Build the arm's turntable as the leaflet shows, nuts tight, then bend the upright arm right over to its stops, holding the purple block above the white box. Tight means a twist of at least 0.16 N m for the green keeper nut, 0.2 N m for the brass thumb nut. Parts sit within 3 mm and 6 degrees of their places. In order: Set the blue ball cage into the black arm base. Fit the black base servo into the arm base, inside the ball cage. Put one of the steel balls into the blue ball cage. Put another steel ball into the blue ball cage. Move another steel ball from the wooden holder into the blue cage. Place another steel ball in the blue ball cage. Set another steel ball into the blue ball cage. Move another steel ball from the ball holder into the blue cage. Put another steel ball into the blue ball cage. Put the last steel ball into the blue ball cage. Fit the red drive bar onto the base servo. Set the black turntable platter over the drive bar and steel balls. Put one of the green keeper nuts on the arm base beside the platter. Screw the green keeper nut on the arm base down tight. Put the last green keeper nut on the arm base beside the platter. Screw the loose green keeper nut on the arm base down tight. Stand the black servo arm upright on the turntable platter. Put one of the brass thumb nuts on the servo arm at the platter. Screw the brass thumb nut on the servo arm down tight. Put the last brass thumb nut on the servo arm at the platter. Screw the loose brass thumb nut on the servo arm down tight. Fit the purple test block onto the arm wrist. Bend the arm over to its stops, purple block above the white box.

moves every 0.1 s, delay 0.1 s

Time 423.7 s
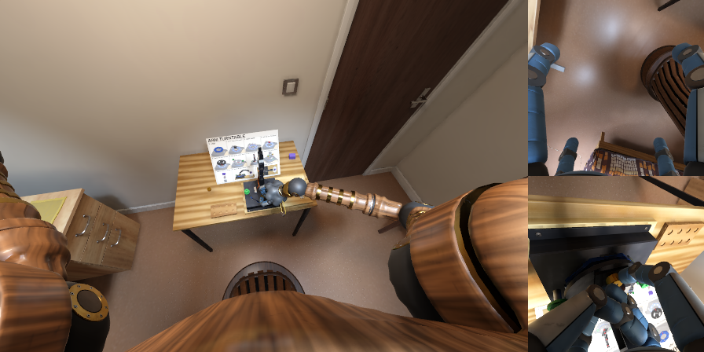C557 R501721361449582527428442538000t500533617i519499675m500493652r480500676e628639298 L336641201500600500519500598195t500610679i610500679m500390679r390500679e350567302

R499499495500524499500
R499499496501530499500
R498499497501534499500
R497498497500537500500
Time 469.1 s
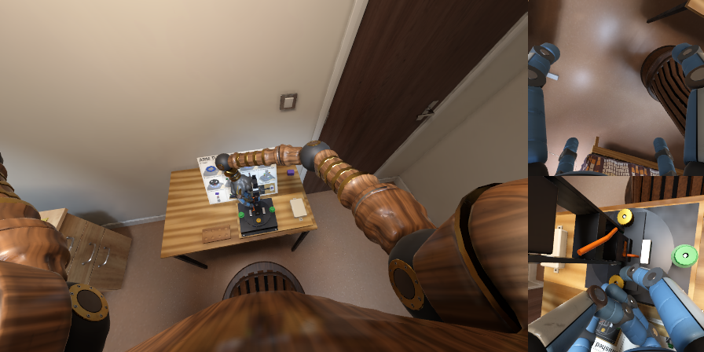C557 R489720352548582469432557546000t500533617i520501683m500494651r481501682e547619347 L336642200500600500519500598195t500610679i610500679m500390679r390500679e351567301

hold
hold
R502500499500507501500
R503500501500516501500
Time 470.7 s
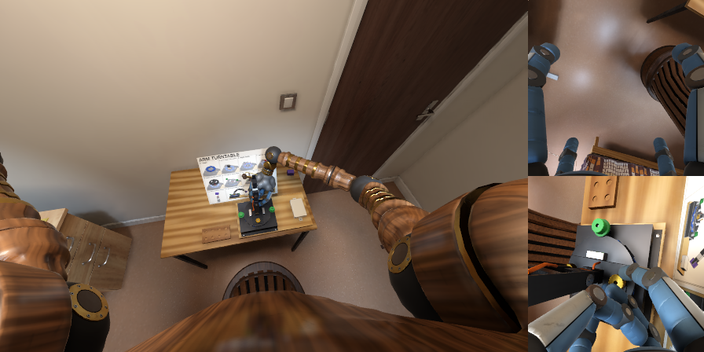C557 R491721352464582456551557564000t500533617i520499683m500494651r481501682e598642321 L336642200500600500519500598195t500610679i610500679m500390679r390500679e350567302

R502499498500512500500
R501500499
hold
hold
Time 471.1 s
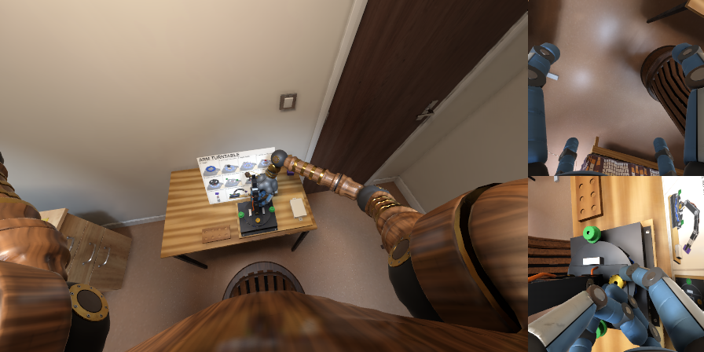C557 R491720352460582460558557559000t500533617i520500683m500494651r481501682e600644317 L336642201500600500519500598195t500610679i610500679m500390679r390500679e350567302

Rt500501504i505500500m500492494r496500500
Ri507500500r493500500
Rt500501505
Ri506500500r493500500
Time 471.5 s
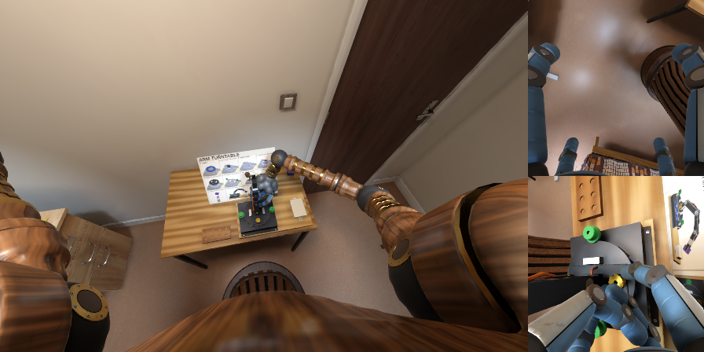C557 R491720352460582460557557559000t500534617i524500682m500494652r477501681e601644317 L336642200500600500519500598195t500610679i610500679m500390679r390500679e350567302

Ri505500499r494499500
Rt500500502i505500499r495499499
Ri503500499r498499499
Ri501500498r500500498
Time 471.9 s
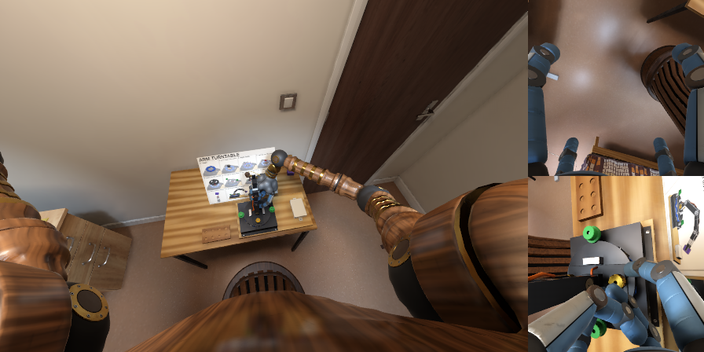C557 R491720352460582460557557559000t500533617i531500681m500493652r470500680e601644317 L336642200500600500519500598195t500610679i610500679m500390679r390500679e350567302

Rt500501503i499500498m500492493
Rm500492493r500500499
Rt500501505
Rt500501505
R501499499500498500500
R500500500500489500500t500501505
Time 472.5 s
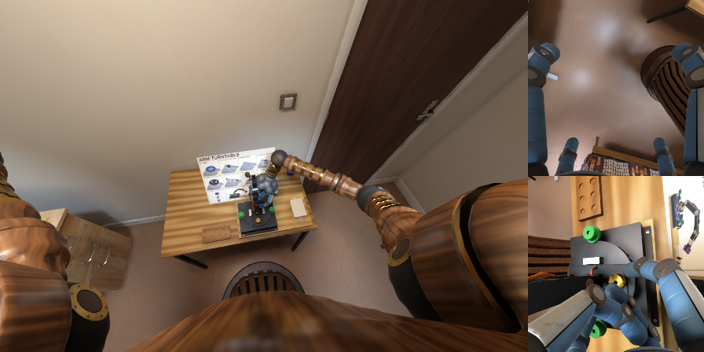C557 R491720352460582459557557559000t500533617i529500679m500493652r471500679e600644318 L336642200500600500519500598195t500610679i610500679m500390679r390500679e350567302

R499500501500478500500t500501502
R497500502500468500500e461484535
R496499502500463500500
R495499500500459500500t500501503
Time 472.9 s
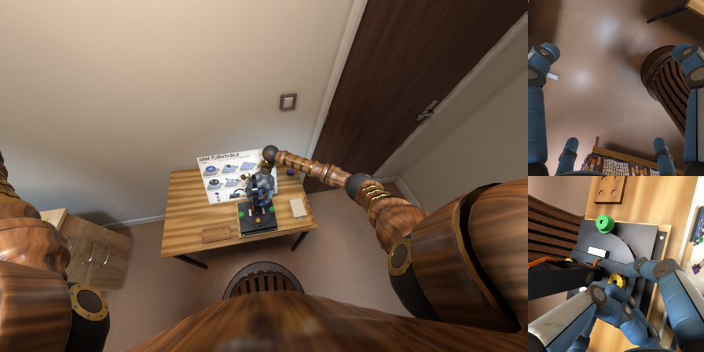C557 R490721353477582447531557576000t500533617i529500679m500493652r471500679e591640327 L336642200500600500519500598195t500610679i610500679m500390679r390500679e350567302

R495499499500456500500t500501504e441473535
R495499498501454500500e439473530
R495499498501453499500t500501505e441476522
R496499497501452499500e445480515
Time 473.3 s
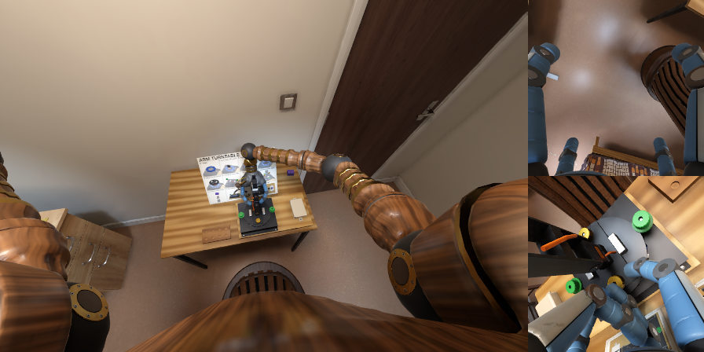C557 R490721352520582446470557576000t500533617i529500679m500493652r471500679e562627343 L336642200500600500519500598195t500610679i610500679m500390679r390500679e351567301

R496499496501452500500e452482510
R497499496501457500500t500501502e462485506
R499500496501465500500e474490503
R501500497501477500500e483494502
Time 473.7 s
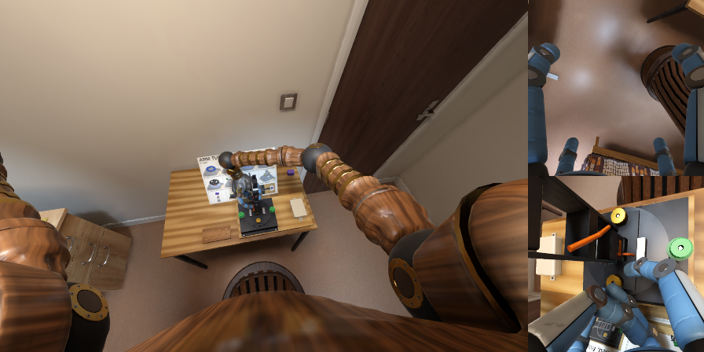C557 R489721352548582469430557543000t500533617i529500679m500493652r471500679e548621346 L336642200500600500519500598195t500610679i610500679m500390679r390500679e351567301

Rt500501503
R501499499500498500500t500501504
hold
Rt500501505
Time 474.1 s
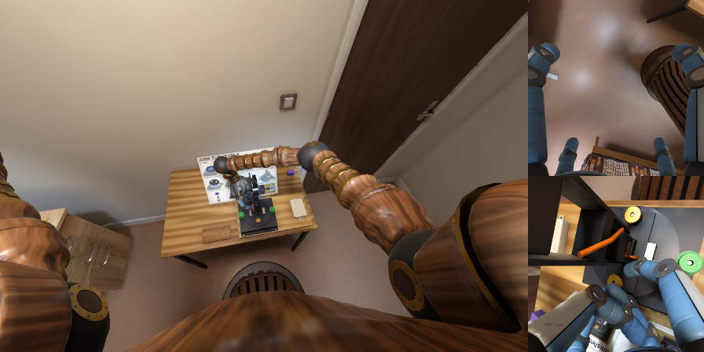C557 R489721352550582474427557537000t500533617i529500679m500493652r471500679e546620347 L336642200500600500519500598195t500610679i610500679m500390679r390500679e351567301

Ri493500500r507500500
hold
Rt500501502i493500500r507500500
Ri493500500r507500500
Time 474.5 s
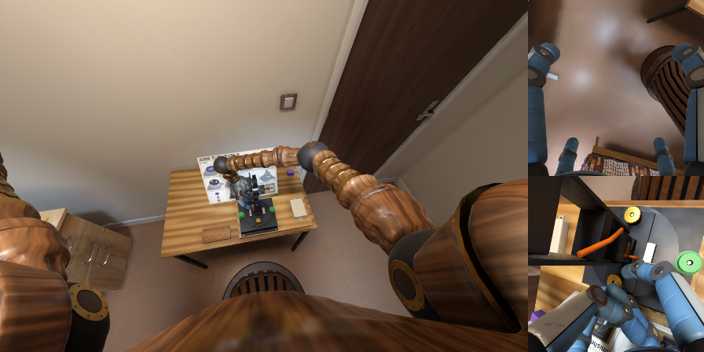C557 R489721352550582473427557537000t500533617i523500680m500494652r477500679e546620347 L336642200500600500519500598195t500610679i610500679m500390679r390500679e351567301

R501500499i492500499r507500500
Rt500501503i491500498r507499499
Rt500501504i489500496r508499498
Ri489501495r510499497
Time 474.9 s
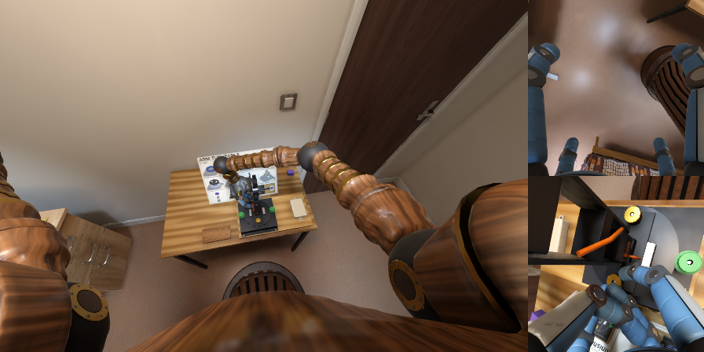C557 R489721352550582473427557537000t500533617i519499680m500493652r479499681e546620347 L336642200500600500519500598195t500610679i610500679m500390679r390500679e351567301

Rt500501505
Rr511501496
hold
Rt500501502
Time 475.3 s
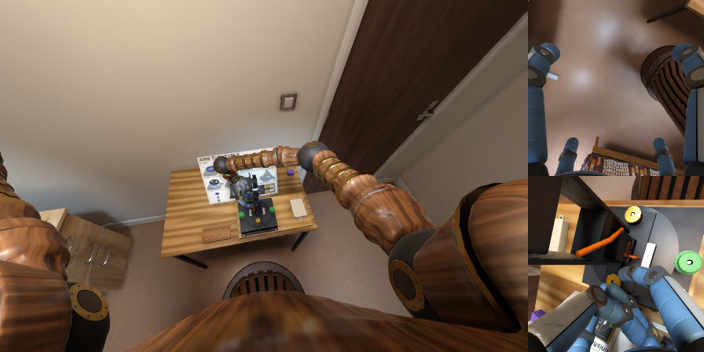C557 R489721352551582474427557537000t500533617i518500680m500494652r479499682e546620347 L336642200500600500519500598195t500610679i610500679m500390679r390500679e351567301

hold
R502500499500505500500
R502500500500513500500
R502500501500522500500
R503500502500532500500
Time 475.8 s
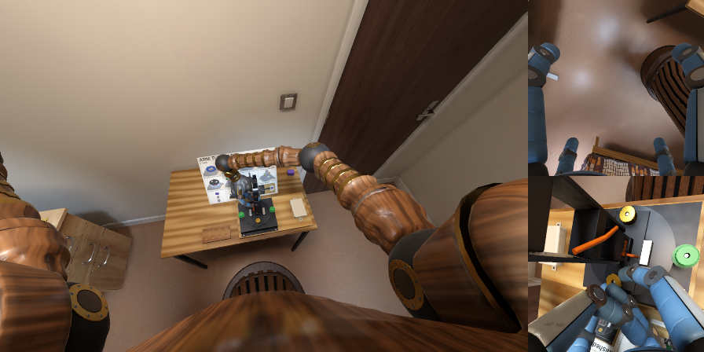C557 R489721352547582467433557547000t500533617i518500680m500493652r479500682e547621346 L336642200500600500519500598195t500610679i610500679m500390679r390500679e351567302

R505500502500538500500e525511495
R506500501500541501500e533513494
R506500501500543501500e541516490
R506500500500544501500e546520484
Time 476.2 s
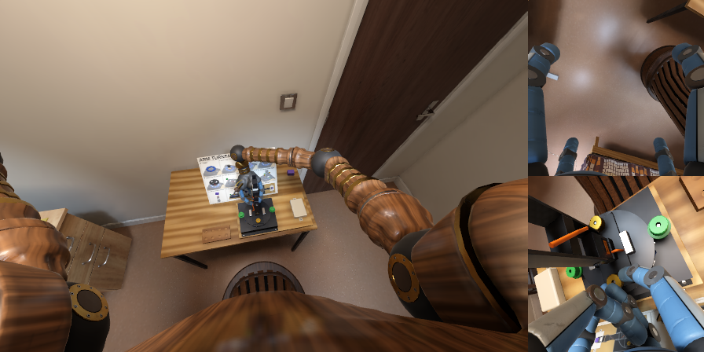C557 R490721353518582446475557578000t500533617i519500680m500493652r479500682e563627343 L336642200500600500519500598195t500610679i610500679m500390679r390500679e351567301

R506500499500544501500e549522479
R506500498499544501500e551524472
R506501497499543501500e550526466
R505501496500541501500
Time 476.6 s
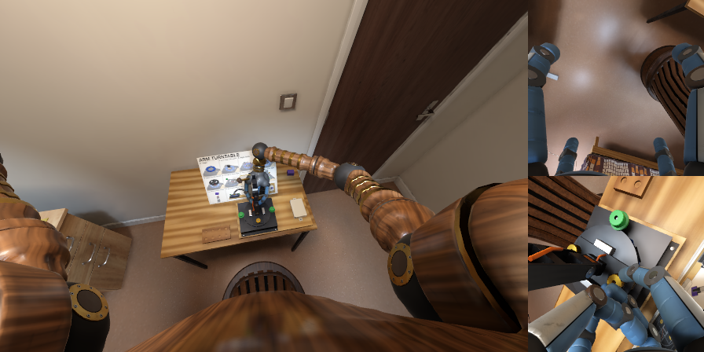C557 R490721353486582445521557579000t500533617i519501680m500493652r480500682e580634335 L336642200500600500519500598195t500610679i610500679m500390679r390500679e350567301

R504500496500535501500
R503500496500528501500
R502500497500519501500
hold
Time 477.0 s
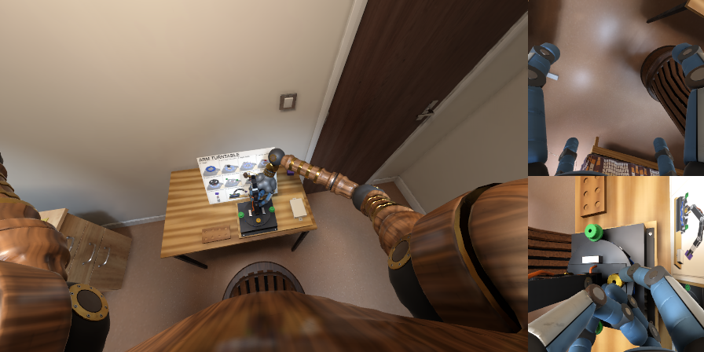C557 R490721353460582459557557560000t500533617i519501681m500493652r480501682e598646316 L336642200500600500519499598195t500610679i610500679m500390679r390500679e350567302

R500500499499502500500
hold
hold
R501500499t500501503i507500500r493500500
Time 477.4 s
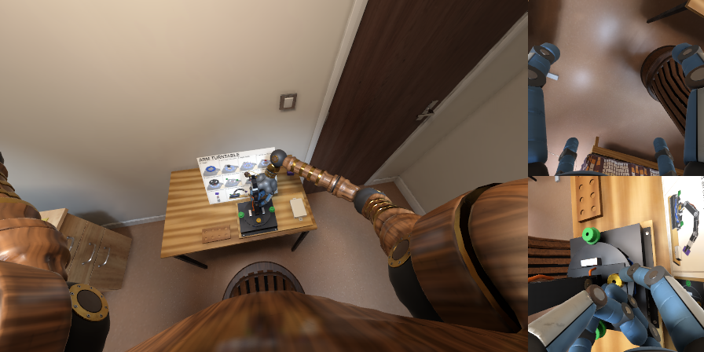C557 R490721352460582459558557558000t500533617i519500681m500493652r480501682e598646316 L336642200500600500519500598195t500610679i610500679m500390679r390500679e351567302

Rt500501504
Ri507501500
Rt500501505i507500500r494500500
Rr496500499
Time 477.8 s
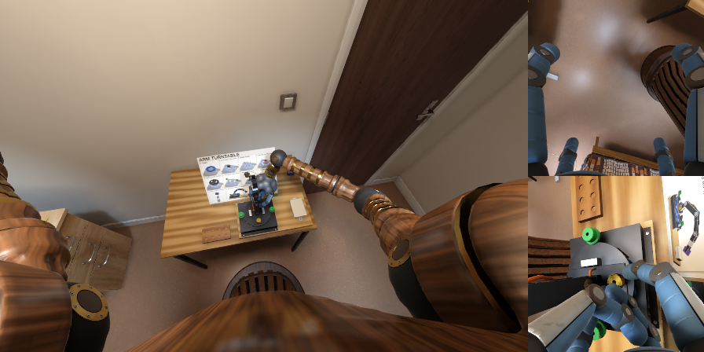C557 R490721352460582459558557558000t500533617i526501680m500493652r474501682e598647316 L336642200500600500519500598195t500610679i610500679m500390679r390500679e350567302

Ri503499499r496500499
Rt500501502r499500498
hold
hold
R500500500501489500500t500501503r499499500e490490518
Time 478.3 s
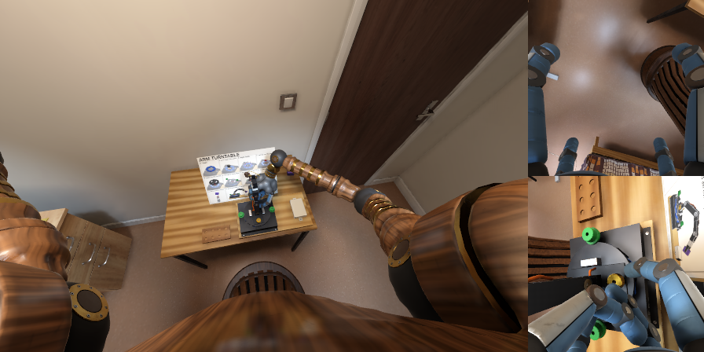C557 R490721353460582459558557558000t500533617i530500679m500493652r471501679e598647316 L336642200500600500519500598195t500610679i610500679m500390679r390500679e350567302

R499500501501477500500t500501504
R497500502500468500500e462482537
R496500501500462500500t500501505
R495499499500458500500
